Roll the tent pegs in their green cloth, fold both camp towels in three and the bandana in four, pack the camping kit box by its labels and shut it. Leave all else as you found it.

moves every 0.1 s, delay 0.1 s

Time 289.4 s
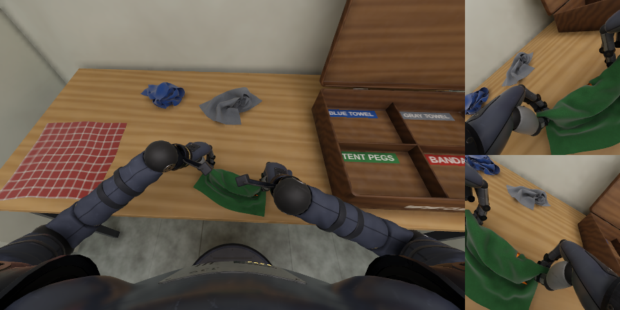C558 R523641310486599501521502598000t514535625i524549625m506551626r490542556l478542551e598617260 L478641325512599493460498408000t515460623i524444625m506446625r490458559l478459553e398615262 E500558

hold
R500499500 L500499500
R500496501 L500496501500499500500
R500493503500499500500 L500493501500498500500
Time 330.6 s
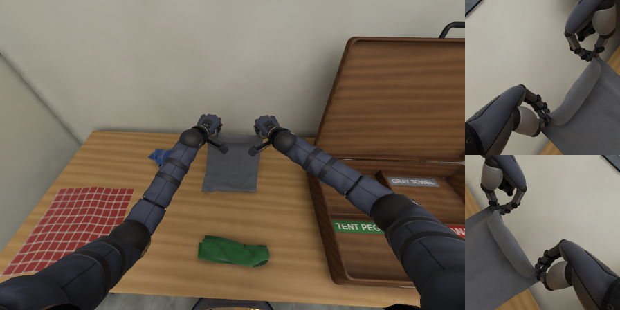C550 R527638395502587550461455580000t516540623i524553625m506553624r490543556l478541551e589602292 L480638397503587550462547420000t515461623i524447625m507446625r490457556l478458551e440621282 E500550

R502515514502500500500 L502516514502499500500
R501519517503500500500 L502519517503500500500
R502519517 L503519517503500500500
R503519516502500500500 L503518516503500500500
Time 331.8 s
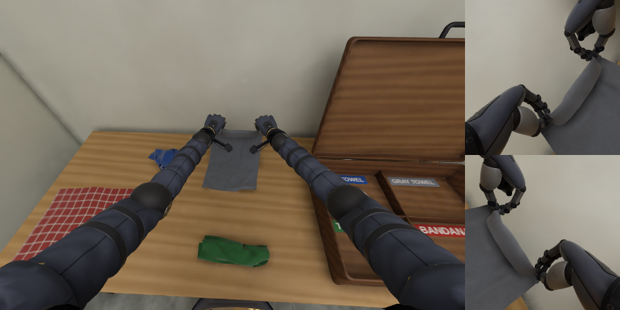C550 R530652419502579561461445574000t516540623i524553625m506553624r490543556l478541551e564604299 L484653420503579561463557427000t515461623i524447625m507446625r490457556l478458551e453600302 E500550

R500502505 L498499506
R500501501501500500500 Le502493504
hold
L499500499500499500500
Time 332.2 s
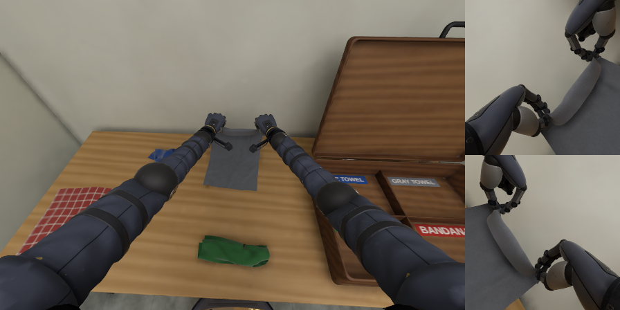C550 R530653420502579562461444573000t516540623i524553625m506553624r490543556l478541551e560604300 L484652422503579561463557427000t515461623i524447625m507446625r490457556l478458551e455593306 E500550

Le500499500
hold
hold
hold
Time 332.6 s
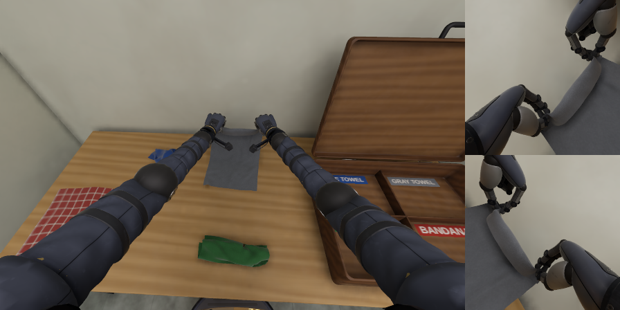C550 R530653420503579562461444573000t516540623i524553625m506553624r490543556l478541551e560604300 L484653422502579561463558427000t515461623i524447625m507446625r490457556l478458551e455593306 E500550

hold
hold
R500499499
hold
R500499499
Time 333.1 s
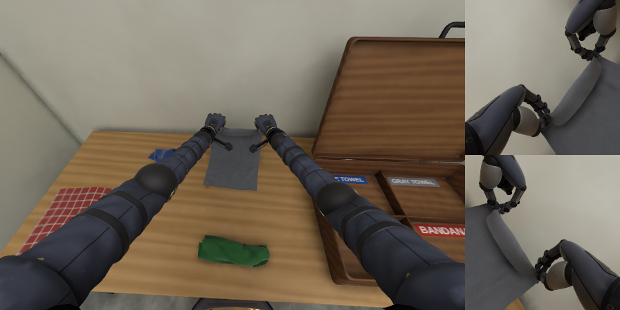C550 R530653420502579562461444573000t516540623i524553625m506553624r490543556l478541551e560604300 L484653422502579561463558427000t515461623i524447625m507446625r490457556l478458551e455593306 E500550

hold
hold
R500500500
R500499500
R498495496499500500500 L499497497499501500500
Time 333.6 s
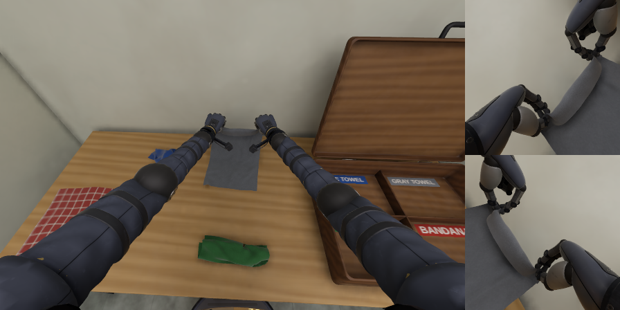C550 R530652420502579562461444573000t516540623i524553625m506553624r490543556l478541551e561604300 L484653422502579561463558427000t515461623i524447625m507446625r490457556l478458551e455593306 E500550

R496492491498501500500 L497494493498501500500
R493492487497501500500 L493491490497501500500
R492490486496501500500m499495498e522497498 L494489489497501500500e478521485
R491487483496502501500e524495498 L492487485496502500500e474519486
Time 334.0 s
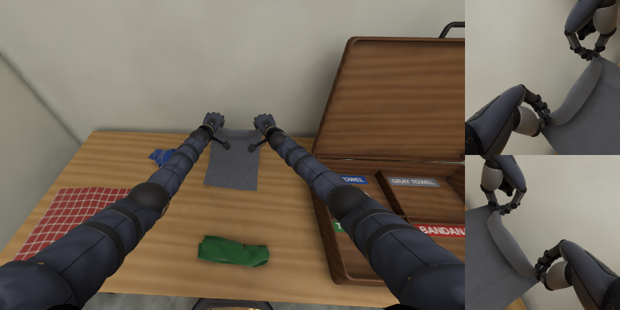C550 R528649415504581558462447576000t516540623i524553625m506553624r490543556l478541551e570604298 L482649418503581558462555425000t515461623i524447625m507446625r490457556l478458551e447606299 E500550

R489485479495502501500e523497496 L490486481495502500500e472518484
R487487472494502500500m500495498 L490486475495503500500
R486489466494502500500 L490489470495503500500
R487490465494502501500 L490490468494503500500
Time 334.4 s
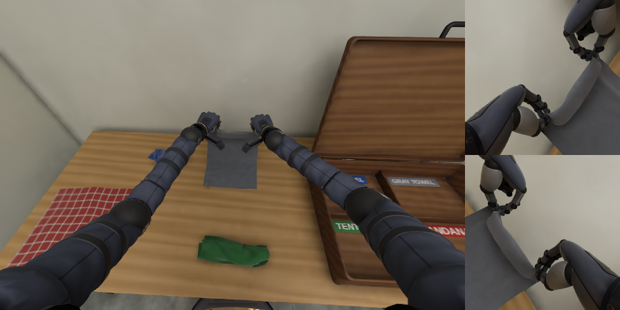C550 R522643403505585552465453581000t516540623i524553625m506552625r490543556l478541551e578605295 L477644407504586552459549423000t515461623i524447625m507446625r490457556l478458551e434614290 E500550

R488492466494502501500 L490491469494502501500
R491499470494501500500 L492498472495501500500
R494506473495500500500e509503492 L495506475495499499500
R496509474495499500500 L496510477495498499500
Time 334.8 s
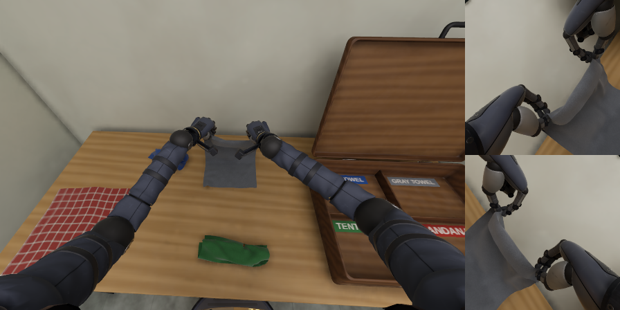C550 R518643389505589544467460585000t516540623i524553625m506552625r490543556l478541551e583607291 L474643394505589544458542420000t515461623i524447625m507446625r490457556l478458551e427619282 E500550

R496509474495499499500 L496509477495498499500
R496509473495499499500 L496509476495498499500
R496510473495500500500 L496510475495498499500
R496515475495499500500 L496515476494498499500
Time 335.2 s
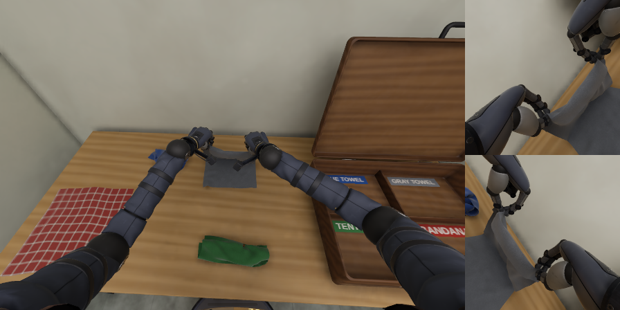C550 R517647376505592538466466588000t516540623i524553625m506552625r490543556l478541551e586610286 L472648383505592538461537415000t515461623i524447625m507446625r490457556l478458551e425623274 E500550

R496520476494498500500 L497519477494499500500
R497522477493498500500 L498522478494499501500
R497522476493498500500 L499523478494499500500
R497522476494498500500e504504492 L498523477493499500500
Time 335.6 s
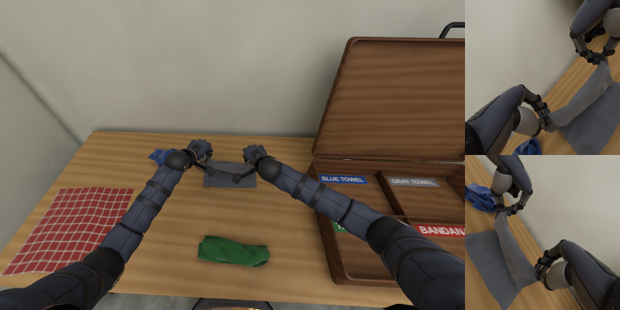C550 R515657365504596529463475589000t516540623i524553625m506552625r490543556l478541551e588613282 L471657373505595530463529412000t515461623i524447625m507446625r490457556l478458551e423627267 E500550

R496523476494498500500e504504493 L497522477493498501500
R497523481494498500500 L498523481494498501500
R498525485493497500500 L499526486494498500500
R498526488493497501500i498494498 L499527489494497500500
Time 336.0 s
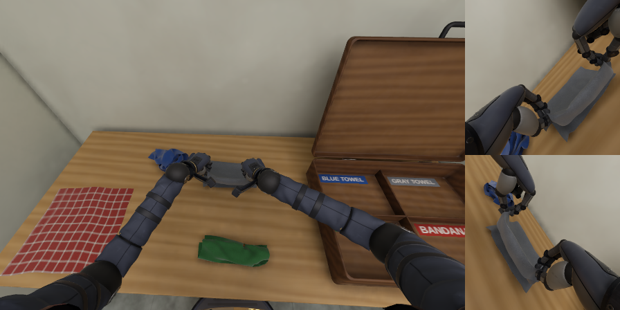C550 R514667357504598520460483590000t516540623i524553625m506552625r490543556l478541551e588614279 L470667364503598520466520408000t515461623i524447625m507446625r490457556l478458551e424629261 E500550

R498526488494497501500 L499526489494497501500
R498526488494497501500 L499526488494498501500
R498525488494498501500t501510497 L499524488494498500500
R499515492 L499515493496498500500
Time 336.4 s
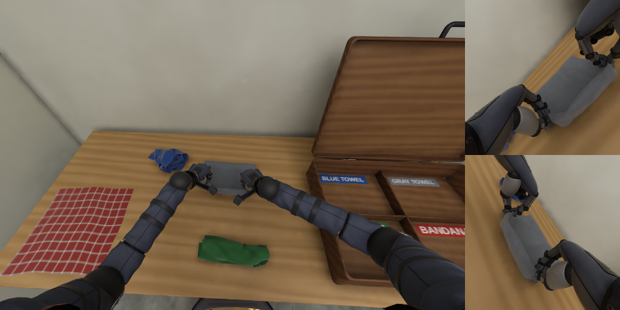C550 R513679351502599511456491590000t516540623i523553625m506552625r490543556l478541551e587616277 L470679359502599511469511406000t515461623i524447625m507446625r490457556l478458551e426630259 E500550

Rm500495498
Ri499493497
hold
Rm499494497
Rt500511496
L500499499
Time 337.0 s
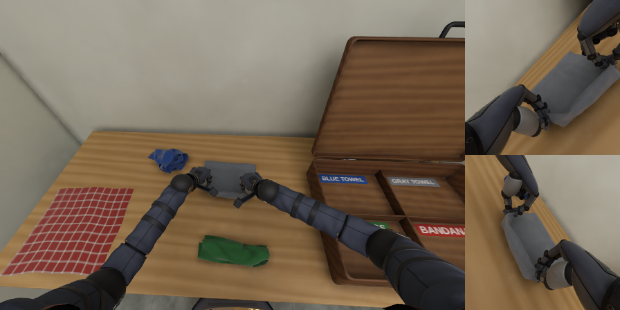C550 R513680350501599510456491590000t516540624i524553625m506552625r490543556l478541551e587617277 L470680358502599510470510405000t515461623i524447625m507446625r490457556l478458551e426630259 E500550

hold
hold
hold
R500500499494500501500 L500500498494500501500
R501501498489500502500 L501500496489500502500
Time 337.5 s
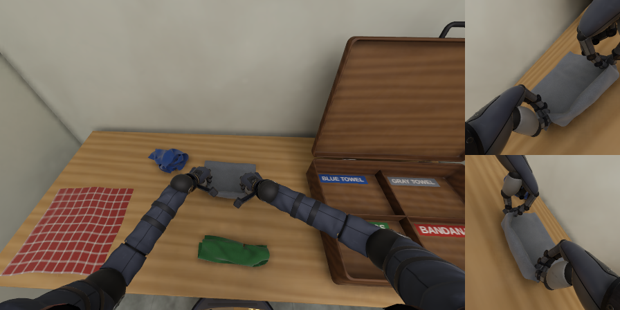C550 R513680350501600509456492590000t516540624i524553625m506552625r490543556l478541551e587616278 L469680358501600509470509405000t515461623i524447625m507446625r490457556l478458551e426630260 E500550

R501501497487501502500 L502500496487499502500
R501501496486501502500 L501501496486499502500e500493519
R501500496486501502500 L501500496486499502500e496490523
R501501497487500502500i498493498 L499501496487499503500e498491520
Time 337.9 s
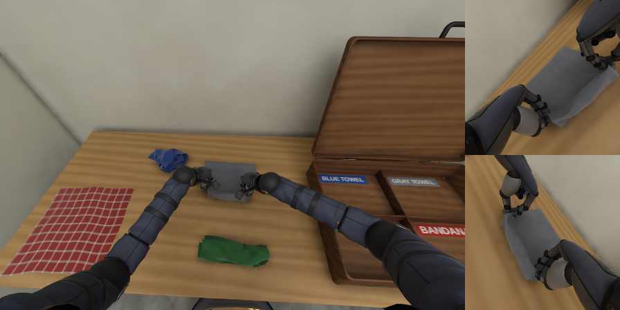C550 R513680348498599489457509590000t516540624i524553625m506552625r490543556l478541551e587613283 L470680355498599489471489405000t515461623i524447625m507446625r490457556l478458551e426627268 E500550

R500504498493500501500 L500504497e501496509
R499507500500500500500 L501508499500500500500
R499510499503500500500 L501510499503500499500
R500509499503500500500 L500509499503500499500
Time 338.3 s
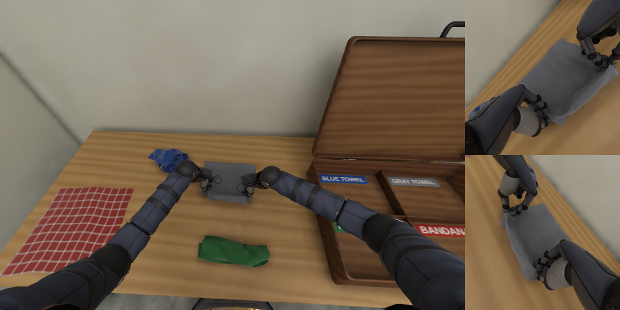C550 R513683347497598482457515589000t516540624i524552626m506552625r490543556l478541551e585613283 L470683354497598482472482406000t515461623i524447625m507446624r490457556l478458551e427626269 E500550

R500509500503500499500 L499509500503500499500
R500509500503500499500e498501499 L499509501503500500500
R500506500 L500506501502500500500
L501502500
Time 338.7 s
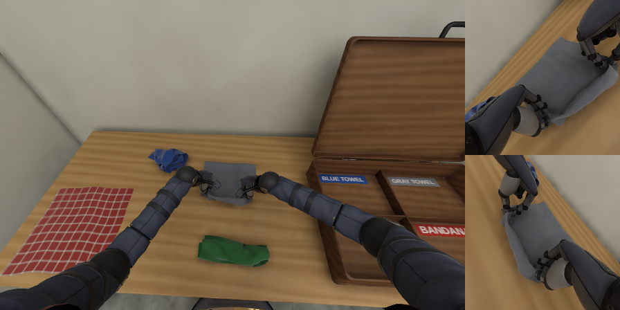C550 R513687347498599486457512590000t516540624i524552626m506552625r490543556l478541551e585614283 L470687354497599486472486405000t515461623i524447625m507446624r490457556l478458551e427627268 E500550

hold
hold
R500503500505500499500 L500502500505502499500
R500506500509500499500 L500505499509504498500
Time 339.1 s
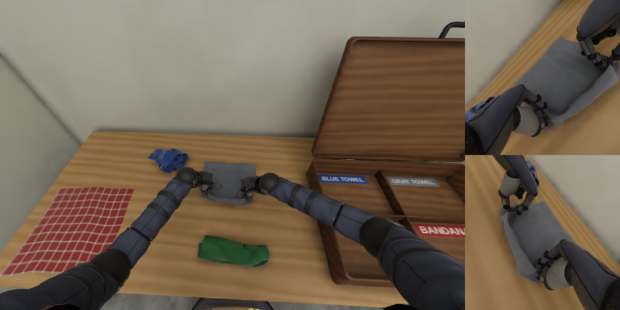C550 R513687347499599489457509590000t516540624i524552626m506552625r490543556l478541551e585614282 L470687354498599489470489405000t515461623i524447625m507446624r490457556l478458551e426627266 E500550

R500506498511500499500 L499507498511505498500
R500505498510500498500 L499506499510504498500
R500504499506500499500 L500504500506502499500
L500502500502501500500
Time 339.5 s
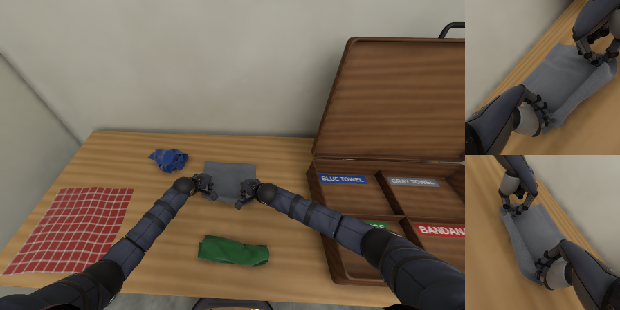C550 R513689348500600502457498590000t516540624i524552626m506552625r490543556l478541551e585618278 L470690355500600502465502406000t515461623i524447625m507447624r490457556l478458551e424629262 E500550

hold
hold
R501502498 L499501498
R503502496t500507497i499497498m500498498r500499501l500500501 L498501496t501495498i499502499m499502499r500501501l501501501
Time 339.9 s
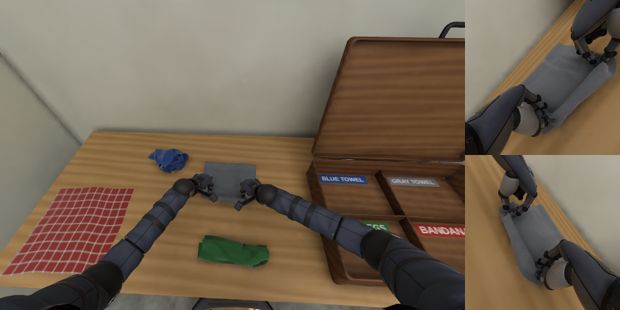C550 R513689348500600503457498590000t516540624i524552626m506552625r490543556l478541551e585618277 L470690354500600503465502407000t515461623i524447625m507447624r490457556l478458551e424629261 E500550

R503502495t499497500i500505500m500506500r500498504l501498503 L497501495t501503500i500495500m500495500r500502504l501502505
R503502495t499490501i500511500m500511501r500499506l501497506 L498501495t500509501i500490501m500490501r500502508
R502501496t499489501i500511500m500511501r500499505l501498506 L499500497t500510502i500489501m500490501r500501505
Rt500490501i500510500m500510501r500500502 Lt500508502l500500502
